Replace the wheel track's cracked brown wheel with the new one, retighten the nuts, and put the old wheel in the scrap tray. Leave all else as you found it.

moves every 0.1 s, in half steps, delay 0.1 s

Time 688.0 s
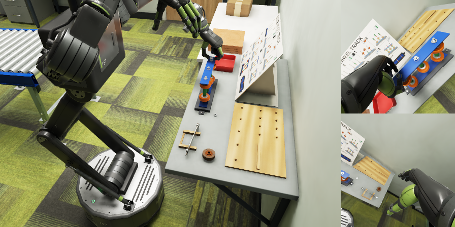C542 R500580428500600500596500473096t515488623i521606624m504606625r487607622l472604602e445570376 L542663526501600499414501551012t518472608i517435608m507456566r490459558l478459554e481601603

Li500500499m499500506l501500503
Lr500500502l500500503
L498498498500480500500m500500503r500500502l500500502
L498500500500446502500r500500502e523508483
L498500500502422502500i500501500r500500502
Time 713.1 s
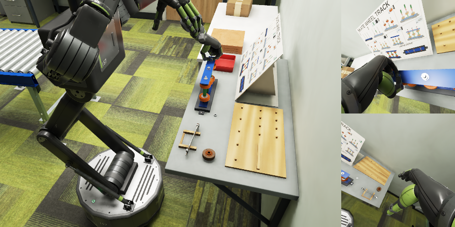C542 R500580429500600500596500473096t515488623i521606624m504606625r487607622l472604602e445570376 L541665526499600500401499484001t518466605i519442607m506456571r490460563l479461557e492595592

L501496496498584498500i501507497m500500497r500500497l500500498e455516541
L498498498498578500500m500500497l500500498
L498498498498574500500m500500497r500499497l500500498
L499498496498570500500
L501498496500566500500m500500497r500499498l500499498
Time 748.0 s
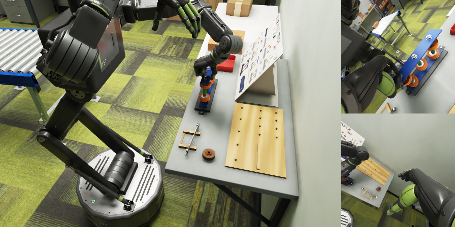C542 R500580428500600500596500473096t515488623i521606624m504606625r487607622l472604602e445570376 L530664488500600499579500439002t519466607i518443608m507455563r490458556l478458551e515602534

Lt499505501i499495499
Lt499506500i499493500m500501505r500502503l501502502
Lt499502499i499495500m500502507r500501506l500501503
Lm500502508l500502506
L500498502500492498500m500500506r500500503
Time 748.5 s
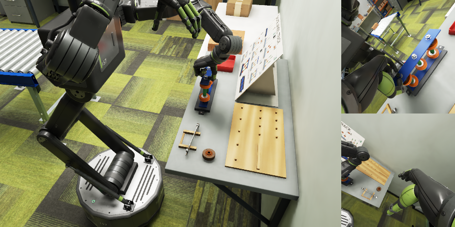C542 R500580428500600500596500473096t515488623i521606624m504606625r487607622l472604602e445570376 L530664488500600500578500438011t518472607i518435607m507457568r490460560l478460554e515602534

L500498500500452498500t500499500m499499504r500500502l500500503
L500500500500408500500r500500502l501500502e502508537
L502500502500388500500m500500502r500500502
L502498502500382500500m500500501r500500502
L500496502498382500500r500500502l500500501e488498595
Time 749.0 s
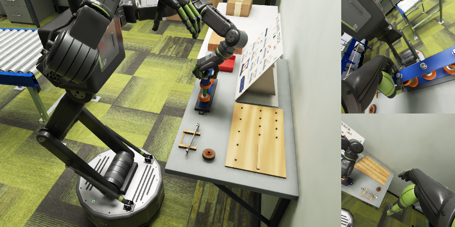C542 R500580428500600500596500473096t515488623i521606624m504606625r487607622l472604602e445570376 L530664487501600501600499500011t518471606i517435607m506457574r490460564l479461559e515604542

L502496502498384500500
L502496500498382500500e471490605
L502498500498384500500
L502498502498390500500e462474585
L499498504498398500500
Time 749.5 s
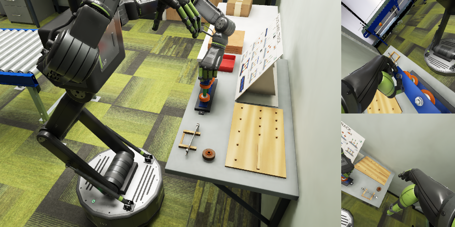C542 R500580428500600500596500473096t515488623i521606624m504606625r487607622l472604602e445570376 L532664488500600501547499588011t518471606i517435607m506457574r490460566l478461559e509602567

L497498504498412498500e468456545
L496496501498430498500
L498496500498442500500e483446505
L498498500500444500500
L498498502500446500500e489442482
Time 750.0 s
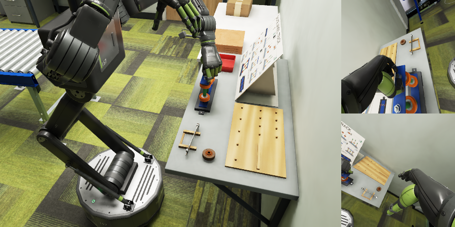C542 R500580428500600500596500473096t515488623i521606624m504606625r487607622l472604602e445570376 L532664488500600500478500597011t518471606i517435607m506457574r490460566l478461559e502590577

L496498501500448500500e493470491
L496498501500450500500e502506500
L500496502500450500500e507528509
L502498502500448500500e511540508
L500498502500432498500e519554497
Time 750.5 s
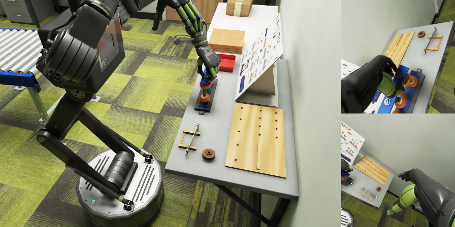C542 R500580428500600500596500473096t515488623i521606624m504606625r487607622l472604602e445570376 L532664489500600501436499576011t518471606i517435607m506457574r490460566l478461559e501585576

L498498502500408498500e530544466
L498498502500390500500
L496496499500384500500
L494498499500382498500e538494391
L494500501502384498500e529488387
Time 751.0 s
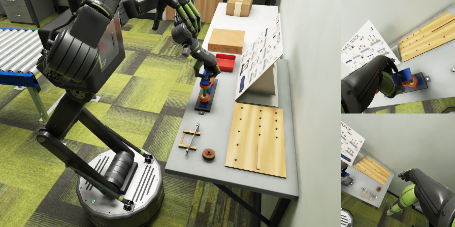C542 R500580428500600500596500473096t515488623i521606624m504606625r487607622l472604602e445570376 L531664489500600499400500495011t518471606i517435607m506457574r490460566l478461559e509593565

L494500501502384500500e520496392
L492500501502382502500e510494400
L492498501502382502500e498472402
L494496499502382500500e490466413
L494494499502412500500
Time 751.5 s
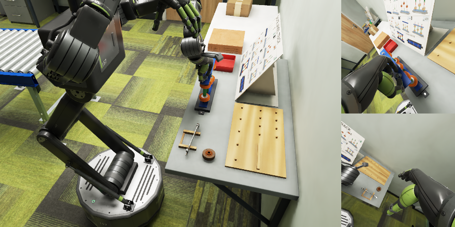C542 R500580428500600500596500473096t515488623i521606624m504606625r487607622l472604602e445570376 L530664489500600500458500409011t518471606i517435607m506457574r490460566l478461559e513590538

L496496499500460502500
hold
L499498504500500500500
hold
Lt500499500i500501500
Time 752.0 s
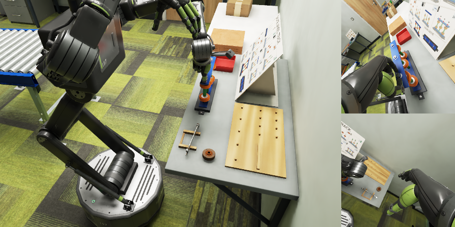C542 R500580428500600500596500473096t515488623i521606624m504606625r487607622l472604602e445570376 L530664489500600500485500401011t518471606i517435607m506457574r490460566l478461559e512588532

L498500500t500495500i501505500e497490493
L496500501e495486493
L497498504500530500500i501505500e492474501
L499498504500576502500i500505500
L501496504500606502500t500502500i499500500
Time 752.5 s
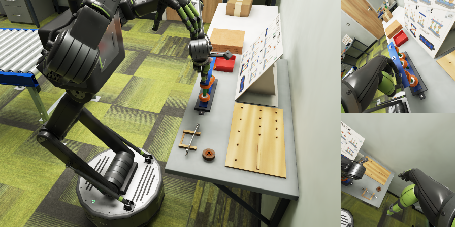C542 R500580428500600500596500473096t515488623i521606624m504606625r487607622l472604602e445570376 L530664489500600500469500405004t518467607i519440608m506457574r490460566l478461559e511585531

L501498504500616500500t500500498i500502498m500500499r500500499
L502498502498616500500t500496497i501505497m500500497r500500497l500500497
L502498502498616500500t500494497i501507497l501500497e485488593
L502498500498616500500m500500497r500500497
L500498498500616500500t500494498i501507498m500500497r500500497l501499498e475504605
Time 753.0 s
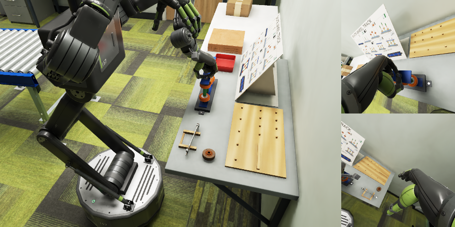C542 R500580428500600500596500473096t515488623i521606624m504606625r487607622l472604602e445570376 L531664489499600500402500482002t518466605i518442607m506457571r490460563l479461557e508580550

L500498498500610500500m500500497l501500498
L500498498498598500500t501493498i501507497m500500497r500500497l500500498e473510579
L500500498498590500500m500500497l500500498
L498498498500574500500t501493497m500500497r500499497l500500498
L498498498500558500500
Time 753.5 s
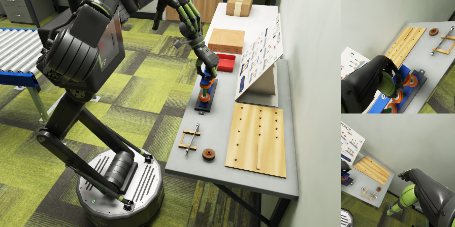C542 R500580428500600500596500473096t515488623i521606624m504606625r487607622l472604602e445570376 L532664489500600501427499568001t518466606i518443607m506457566r490460559l479460554e502581572

L498498498498550500500m500499498r500499498l500499498
L498498498498548500500t500494497m500499498e500516512
L498498498500550500500i501506497r499499499e509554522
L496498497500556500500t501495498i501505498m500499499l500499499e512578528
L496498497500558500500t501494498i501506498r500499499
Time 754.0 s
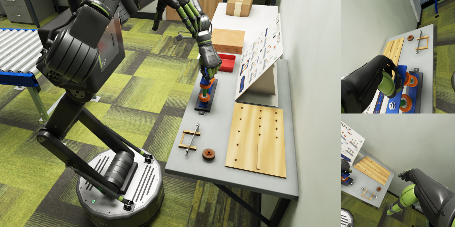C542 R500580428500600500596500473096t515488623i521606624m504606625r487607622l472604602e445570376 L532664489500600500467499594001t518466606i519443607m506456563r490459557l478459552e501585576

L496500497500560500500t500493497i501507497r500498499
L496500497500566500500t500493497
L494500497500580500500
L494500497500592500500
L494500497500604500500e539528423
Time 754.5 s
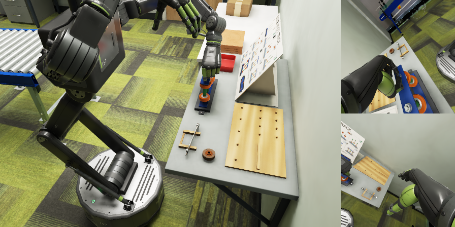C542 R500580428500600500596500473096t515488623i521606624m504606625r487607622l472604602e445570376 L531664488500600500530500595002t518466606i518443608m506455563r490457556l478458551e505600576

L494500497500614500500
L492500497502618500500e534512394
L492502499502618498500e526504393
L492500501502618498500e519502394
L492500501502618498500e512500401
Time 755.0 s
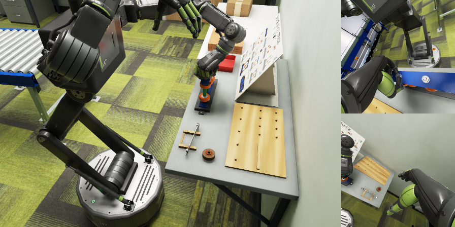C542 R500580428500600500596500473096t515488623i521606624m504606625r487607622l472604602e445570376 L531664488500600499598500521002t518466606i519443608m506455563r490457556l478458551e514605553

L494500501502620498500e504488412
L493498503502614498500t500494497i501505497e497470431
L495498503504574499500t500498499i500502499
L496498501504530499500t500501500i500499500
Lt499503501i499497500
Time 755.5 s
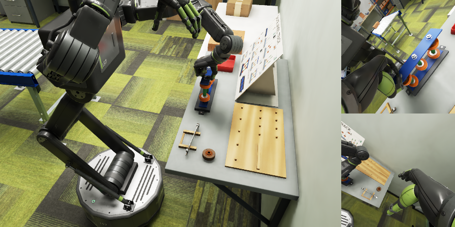C542 R500580428500600500596500473096t515488623i521606624m504606625r487607622l472604602e445570376 L530664488499600499579501439003t519466606i518443607m506455563r490457556l478458551e515602534

Lt499505501i499495500
Lt498506500i499492500m500501505r500501502l500501501
Li499494500m500502507r500502506l501502505
Lt500500499i500497500m500502508r500502504l500501504
L499498504500494498500m500500506r500503504l500501503
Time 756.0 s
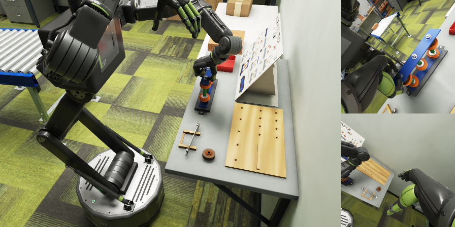C542 R500580428500600500596500473096t515488623i521606624m504606625r487607622l472604602e445570376 L529664488499600500578501438013t517473607i517435608m506457569r490459560l478460554e515601533

L500498502500456498500r500502504l501502503
L500498500500412500500t500499500m500499502e502512539
L502500500500388500500l501501502e500508559
L504500501500382500500m500500501r500499502l500500501
L502498500498382500500e489496593
